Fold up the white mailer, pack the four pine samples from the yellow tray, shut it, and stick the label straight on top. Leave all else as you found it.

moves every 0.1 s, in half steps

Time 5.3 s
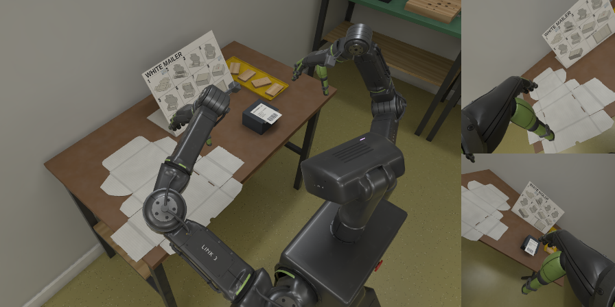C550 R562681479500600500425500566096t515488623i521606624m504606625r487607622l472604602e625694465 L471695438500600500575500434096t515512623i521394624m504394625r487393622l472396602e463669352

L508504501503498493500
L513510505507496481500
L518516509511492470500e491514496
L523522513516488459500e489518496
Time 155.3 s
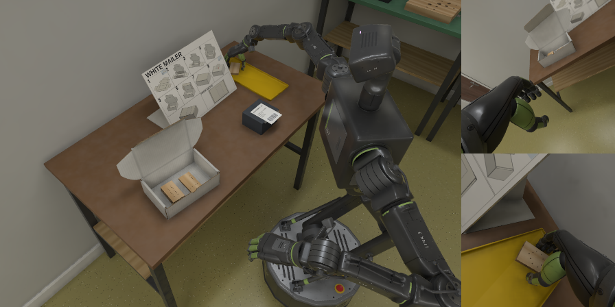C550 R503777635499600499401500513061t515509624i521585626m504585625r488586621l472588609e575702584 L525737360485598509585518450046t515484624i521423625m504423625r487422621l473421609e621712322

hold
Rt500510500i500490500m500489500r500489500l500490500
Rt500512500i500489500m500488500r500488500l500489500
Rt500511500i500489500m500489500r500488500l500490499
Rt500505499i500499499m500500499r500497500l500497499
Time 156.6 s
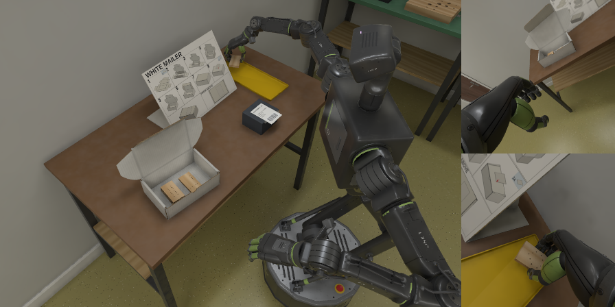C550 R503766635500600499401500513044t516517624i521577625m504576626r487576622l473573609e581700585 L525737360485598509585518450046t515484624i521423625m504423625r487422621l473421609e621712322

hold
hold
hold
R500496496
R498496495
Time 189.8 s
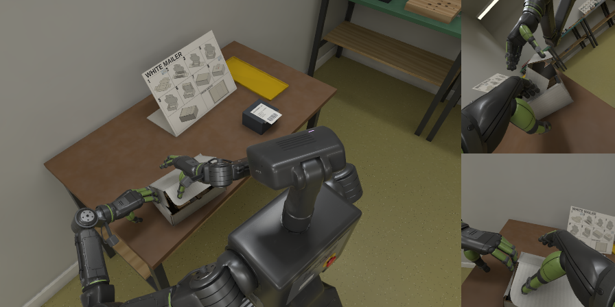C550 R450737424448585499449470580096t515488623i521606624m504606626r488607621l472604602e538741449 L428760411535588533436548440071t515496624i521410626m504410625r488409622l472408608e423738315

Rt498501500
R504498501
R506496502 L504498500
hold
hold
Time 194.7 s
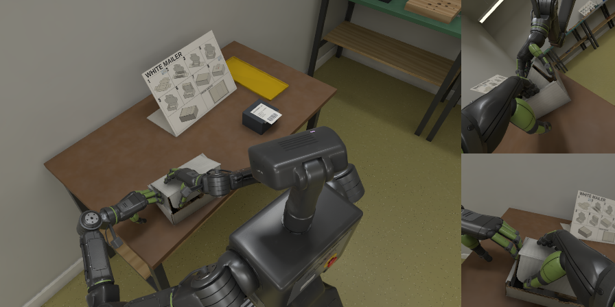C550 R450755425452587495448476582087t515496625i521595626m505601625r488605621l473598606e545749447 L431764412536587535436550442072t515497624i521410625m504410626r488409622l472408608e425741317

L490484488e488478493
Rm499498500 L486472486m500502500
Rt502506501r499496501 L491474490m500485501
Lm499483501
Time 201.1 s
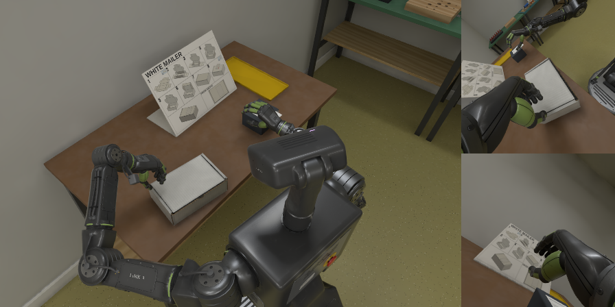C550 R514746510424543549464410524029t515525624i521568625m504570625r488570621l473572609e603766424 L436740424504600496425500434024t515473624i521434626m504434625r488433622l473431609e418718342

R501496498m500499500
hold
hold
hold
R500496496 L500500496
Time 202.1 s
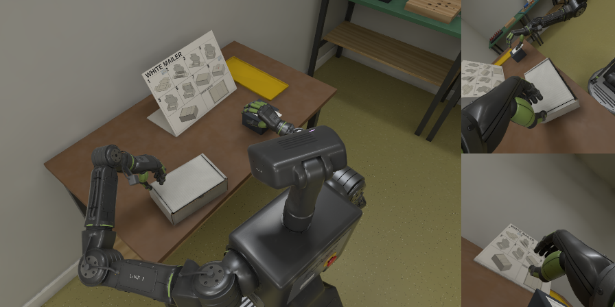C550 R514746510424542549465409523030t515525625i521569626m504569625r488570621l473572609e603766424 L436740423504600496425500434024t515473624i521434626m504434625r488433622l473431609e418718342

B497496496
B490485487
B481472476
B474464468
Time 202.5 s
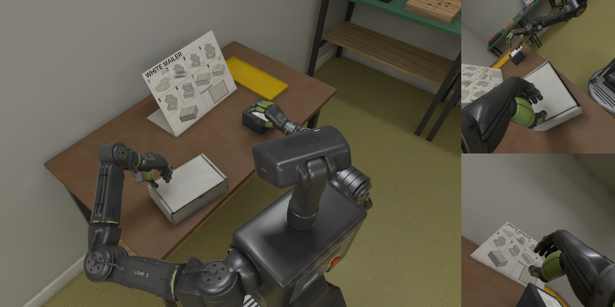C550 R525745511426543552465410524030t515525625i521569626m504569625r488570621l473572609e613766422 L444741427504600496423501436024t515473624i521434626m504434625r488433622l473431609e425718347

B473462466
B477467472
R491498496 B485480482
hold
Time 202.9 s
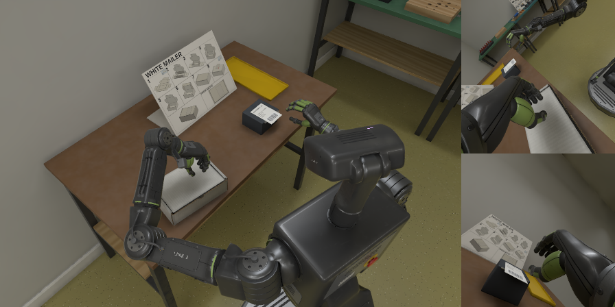C550 R560746514430542558469409528030t515525625i521569626m504569625r488570621l473572609e635766417 L472739437502600495418499443024t515473624i521434626m504434625r488433622l473431609e442718358

hold
hold
hold
hold
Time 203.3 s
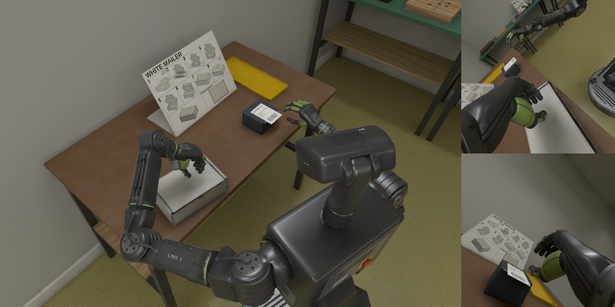C550 R556746513431543558467410527030t515525625i521569626m504569625r488570621l473572609e635766417 L467740436504600495418500443024t515473624i521434626m504434625r488433622l473431609e441718358

hold
hold
hold
hold
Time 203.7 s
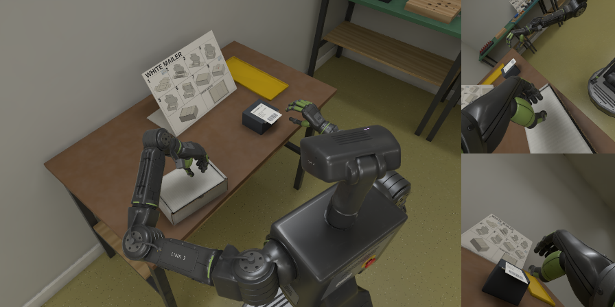C550 R558746513431542558468409527030t515525625i521569626m504569625r488570621l473572609e635766417 L470740436503600495418500443024t515473624i521434626m504434625r488433622l473431609e441718358

hold
R493538508 L468498484500496500500
R485576518 L437496470500494500500
R469580520 L421496466500492500500
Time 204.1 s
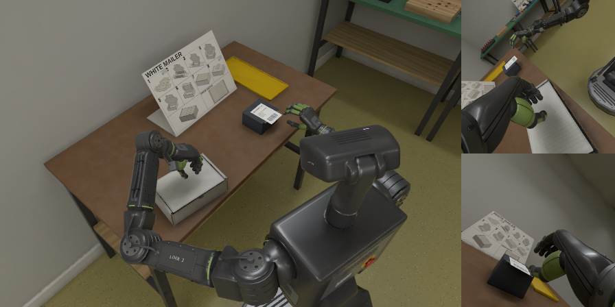C550 R557752515431542558468409528030t515525625i521569626m504569625r488570621l473572609e627770415 L465740435503600495419500441024t515473624i521434626m504434625r488433622l473431609e440717355

R460562526 L419496465502492501500
R455538534 L420496463502492501500
R456516537 L422494462500494500500
R469504525 L425494467500494500500
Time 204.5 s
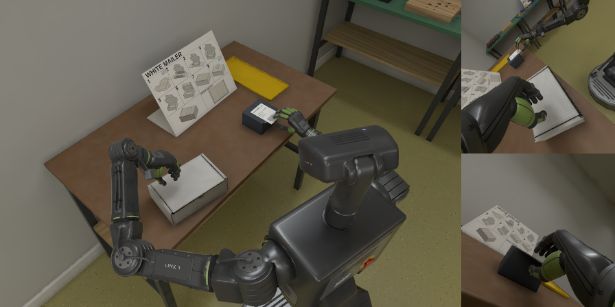C550 R546763523430542558468409527030t515524625i521569626m504569625r488570621l473572609e613771420 L445739426504600496423500437024t515473624i521434626m504434625r488433622l473431609e437716347

R485500511 L430494471500492500500
R497498503 L458496482
hold
L503498499
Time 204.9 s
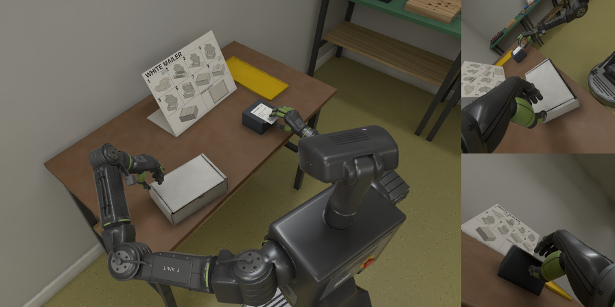C550 R544764524431542558468409527030t515524625i521569626m504569625r488570621l473572609e612771421 L435739423504600497425501434024t515473624i521434626m504434625r488433622l473431609e436715345

Rt500506500i500494500m500495500r500496500l500495500
L503498499
Ri500494500m500495500r500496500l500495500
Rt500505500i500494500m500495500r500496500l500495500
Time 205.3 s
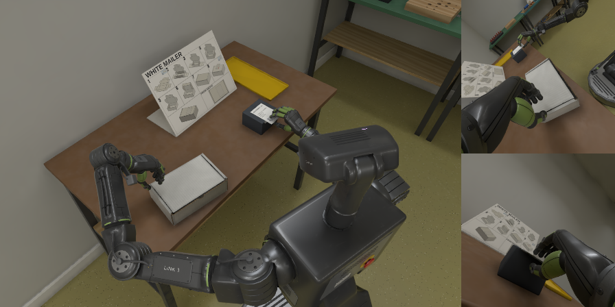C550 R544764524431542558468409527019t515530625i521563626m504565625r488566621l473567609e612771421 L435739423504600496425500434024t515473624i521434626m504434625r488433622l473431609e436715345

Rt500505500i500494500m500495500r500496500l500495500
Rt500505500i500493500m500495500r500496500l500495500
Rt499505500i500493500m500495500r500496500l500495500
Rt499505500i500499499m500495500r500496500l500495500
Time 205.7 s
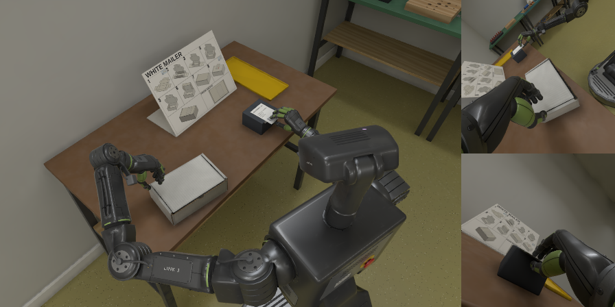C550 R544763524431542558468409527008t515535625i521558627m504559625r488562621l473561609e612771421 L435739423504600496425500434024t515473624i521434626m504434625r488433622l473431609e436715345

Rt500505500m500495500r500496500l500495500
Rt500506500i500500499m500499500r500495500l500495500
R503498497t500502499i500496499m500498499r500491500l500494500
R515486489t501507497i500493498m500497498e513500494
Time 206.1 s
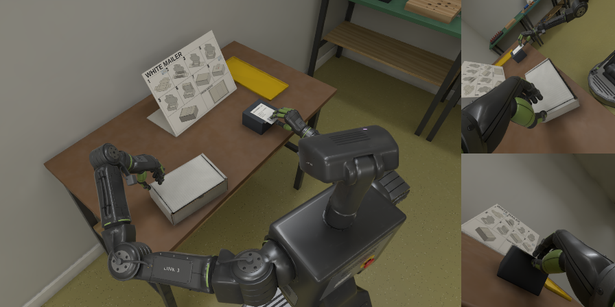C550 R544763524431542558468409527002t515541625i521558626m504558626r488556622l473555609e612771421 L435739423504600496425500434024t515473624i521434626m504434625r488433622l473431609e436715345

R527466480t502514494i500489497m500494497r500495499e534498489
R539442470t503520491i499489496m500494497e564492490
R541422464t502518492r500497499e582482499
R532408467i499489496m500495498e592466516
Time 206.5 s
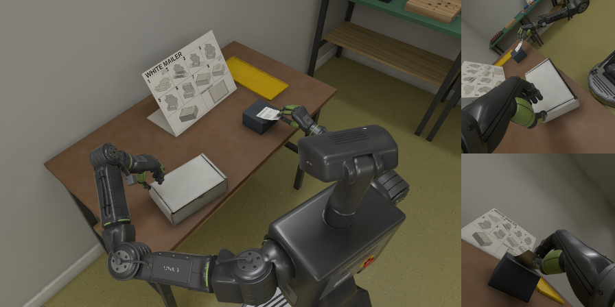C550 R551753519431542558468409527000t515544623i520555625m504555625r488551621l473552609e624769419 L435739423504600496425501434024t515473624i521434626m504434625r488433622l473431609e436715345

R519406471e598446529
R496436471500500500500t502515493r501498499e581446528
R476468467l500499500
R465480463
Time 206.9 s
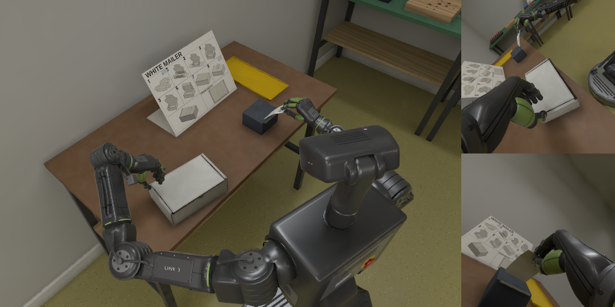C550 R551739513431543558467410528000t515544623i521554625m504555625r488549620l473552609e643757426 L435739423504600496425500434024t515473624i521434626m504434625r488433622l473431609e436715345

R467482462502502501500
R461490455502504501500
R438498443500504500500
R423500432500504500500
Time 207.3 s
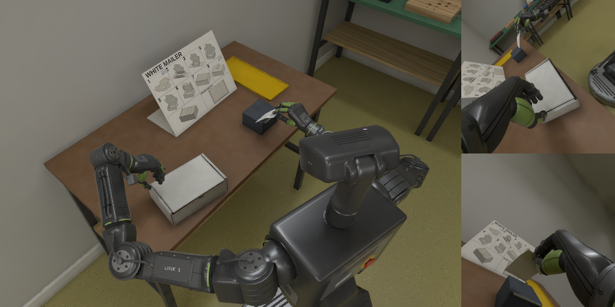C550 R541737503432542560468409528000t515544623i521554625m504555625r488549620l473551609e651741437 L435739423504600496425500434024t515473624i521434626m504434625r488433622l473431609e436715345

R415498425500504500500
R415498425500506500500e434536522
R418500428500506500500m501494497
R419498427500504500500
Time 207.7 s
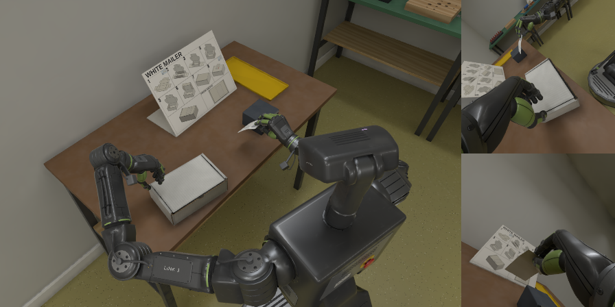C550 R525738490434542563470409529000t515544623i521554625m504555625r488548620l473551609e637749441 L435739423504600496425500434024t515473624i521434626m504434625r488433622l473431609e436715345

R419496425500504500500
R421494427500504500500e403546491
R418494428500504500500e398540487
R417496430500506500500e395538478
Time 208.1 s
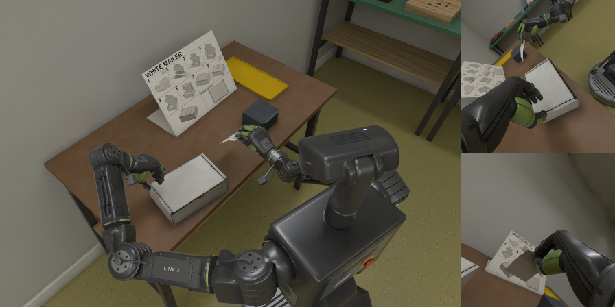C550 R505737472437542565471409531000t515544623i521554625m504554624r488548620l473551609e616760439 L435739423504600496425500434024t515473624i521434626m504434625r488433622l473431609e436715345

R418500433500506500500e394534469
R421500432500504500500t501515494i499489495e398528464
R420500429500504500500e400520460
R422498430502504501500
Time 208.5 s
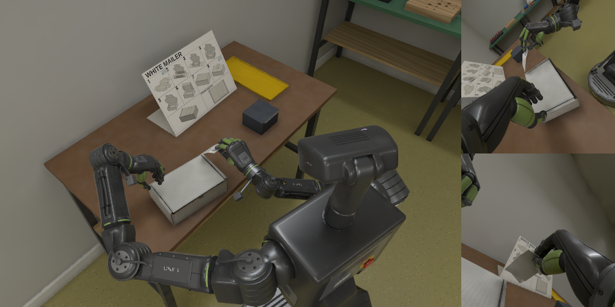C550 R486738458440543567472410532000t515544623i521554625m504554624r488548620l473551609e594766431 L435739423504600496425500434024t515473624i521434626m504434625r488433622l473431609e436715345

R422496428502504501500
R423496426500504500500e405498447
R423494426500504500500e404482466
R443494447500504500500e428476488
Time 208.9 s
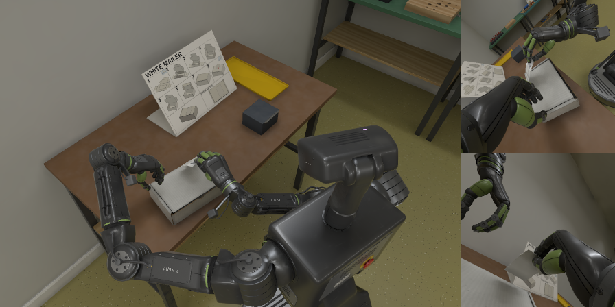C550 R469737442442542570473409532000t515544623i521554625m504554624r488548620l473551609e573765421 L435739422504600496425501434024t515473624i521434626m504434625r488433622l473431609e436715345

R477494476e467484498
hold
hold
hold
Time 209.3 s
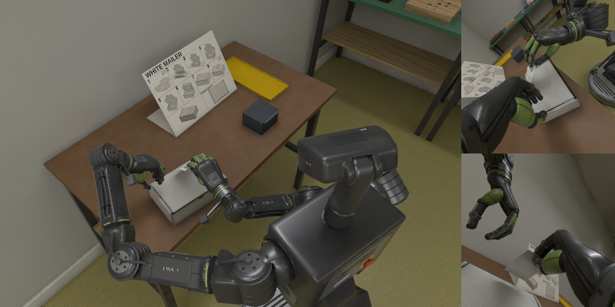C550 R466737439443542570473409533000t515544623i521554625m504554624r488548620l473551609e569763421 L435739423504600496425500434024t515473624i521434626m504434625r488433622l473431609e436715345

hold
hold
R504500501 L503496499
hold
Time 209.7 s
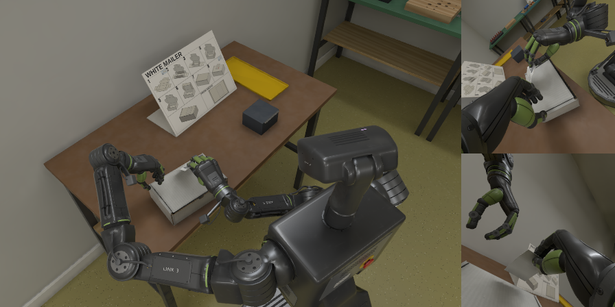C550 R466737439443542570473409533000t515544623i521554625m504554624r488548620l473551609e569763421 L435739422504600496425501434024t515473624i521434626m504434625r488433622l473431609e436715345

hold
hold
Rt501514494m500493496
R503502499
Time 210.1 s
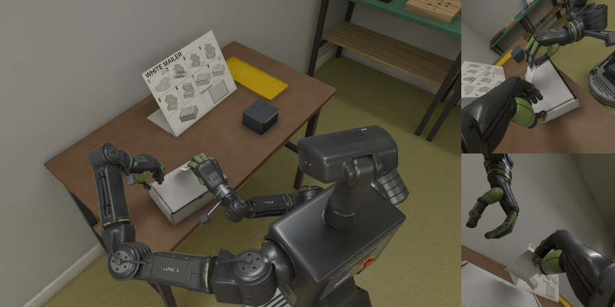C550 R466737439443542570473409533000t515544623i521554625m504554624r488548620l473551609e570763421 L435739423504600496425501434024t515473624i521434626m504434625r488433622l473431609e436715345

R497522501503504497500e493492508
R493538502504508495500e486486514 L511498506
R497532503503506497500e488488515 L531504531
R503524499501502498500e495492513 L552508556e510502540
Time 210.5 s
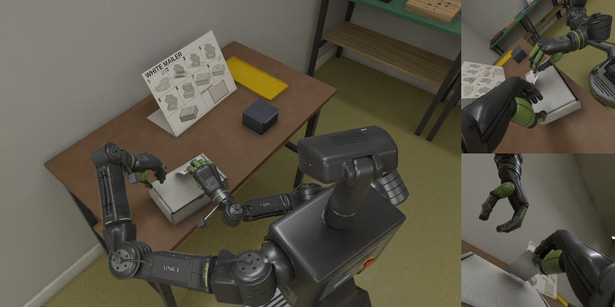C550 R464743439447542573472409531000t515544623i521554625m503554624r488548620l473551609e568762423 L437739425504600496425501434024t515473624i521434626m504434625r488433622l473431609e437715347

R508520495e499492515 L561508566
R513518488e499490515 L561506566
R514518486e500492511 L558508562
R512518485e502496507 L558512561
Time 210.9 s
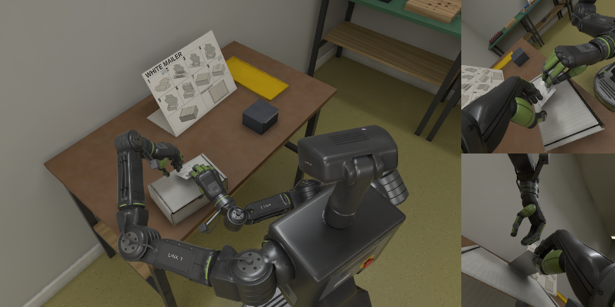C550 R466748438447542573472409532000t515544623i521554625m503554624r488548620l473551609e569760426 L450741440504600496425500434024t515473624i521434626m504434625r488433622l473431609e441715359

R509520486e502502501 L553524552
R509522488 L547536541
R508522490 L529554519
R509518493 L514564503
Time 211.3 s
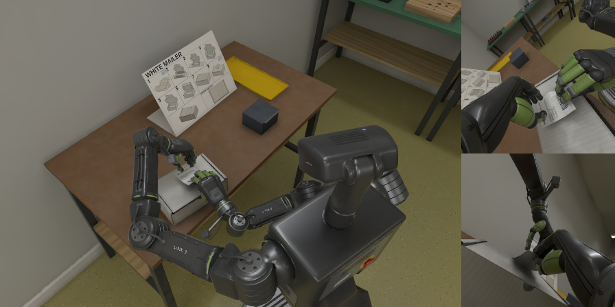C550 R468753435447542573472409532000t515544623i521554625m503554624r488548620l473551609e570761426 L459750449504600496425500434024t515473624i521434626m504434625r488433622l473431609e445719365

R507510494 L505550498
R503502497 L503532497
L503522499
L504520501
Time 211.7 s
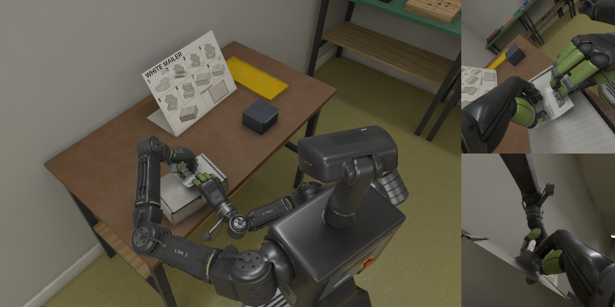C550 R468755435447542573471410532000t515543623i521554625m504554624r488548620l473551609e570762425 L459758448504600497425501434024t515473624i521434626m504434625r488433622l473431609e446723364

hold
Rt500509497i500492497m501496498 L501514498i499498500
Rt500503499i500498499m500499499
Rt500499500i500501500m500501500r500501500l500501500 Li499497500
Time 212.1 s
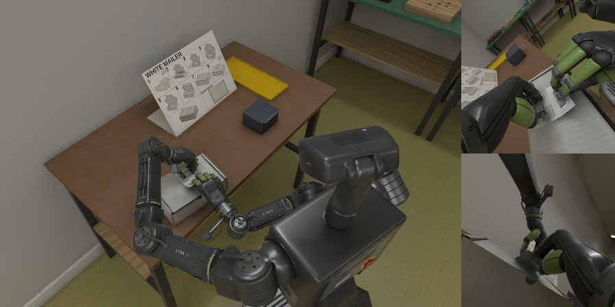C550 R468754435447542573472410532000t515543623i521554625m504554624r488548620l473551609e570762425 L459759449505600497425502434023t515473624i521436625m504434625r488433622l473431609e446724364

Rt500497500i499504500m499503500r500504500l500504500 L501512496i500497501
Rt500494500i500506500m500505500r500507500l500506500 Li500496501
Rt500490500i500507500m500508500r500509500l500509500 Lt500498500i501497501
Rt500489500m501505501r499510501l500506500 Lt501492499i500502500m500501500
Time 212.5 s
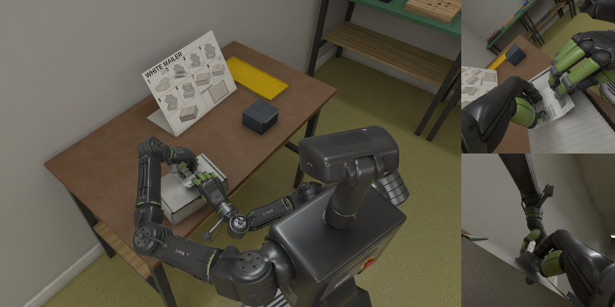C550 R468754435447542573472410532007t515537623i521559625m503559624r488555620l473557609e570762425 L459759449504600497425501434024t515473624i520434625m504434625r488433622l473431609e446724364

Rt500490500r499508501l500507500 Lt501486497i500506499m500503500
Rt499493501l499505500 Lt501485496i500507498m500504499
Rr500502501 Lt500493498i500505499m500503500
Rm500501500 Lt500502501i501500500m500501501
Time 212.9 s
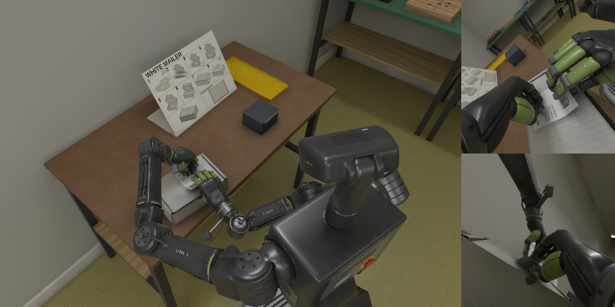C550 R468754435447542573472410532020t515527624i521562625m504562625r487563621l473564609e570762425 L460759449504600498425502434006t516459621i521440624m504436623r488434622l473431609e446724364

Rt500501500 Lt500507502i500497501m500499501
Lt499513503i500494501m500497502
R503498497t500503500 Lt499515503i500495501m500496502
R509498493t500504500 Lt499516503i500496501m500496503
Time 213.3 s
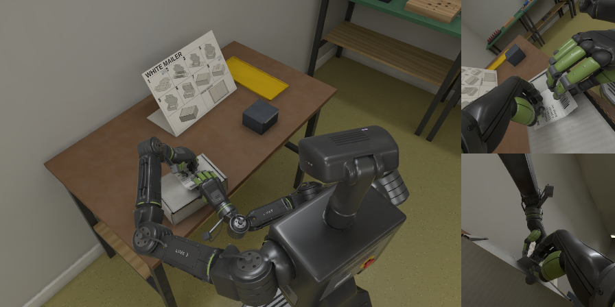C550 R468755435447542573472410532021t515526625i521562625m504563625r488563622l472565609e570762425 L460759449504600498425502434014t516464622i521435625m504436624r488433622l473431609e446724364

R514496486t499505500 Lt499515503i500497501m500496503
R518492481t499507499 Lt499513503m500496503
R522490476 Lt498511502i500499500
R526490471t498508498 Li500501500m499495502
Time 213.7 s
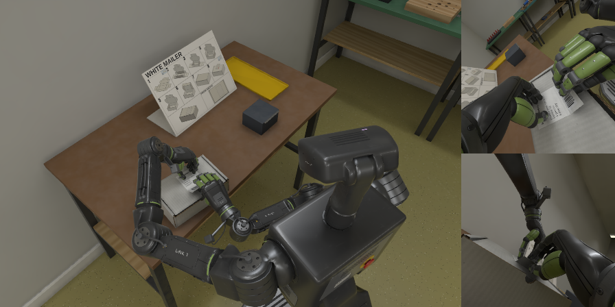C550 R471755432447542573471410532021t516527626i521562625m504563625r488563622l472565609e572763424 L460758449504600497425501434026t518475625i521433626m504435625r488433622l473431609e446724364

R528492470t498509498 Lt495507501
R537490475 Lt494505500
R546484492t498504497i500506500m500505500r500506500l500506500e527504514 Lt493503500
R562474521t497503497e548498537 Lt492501500
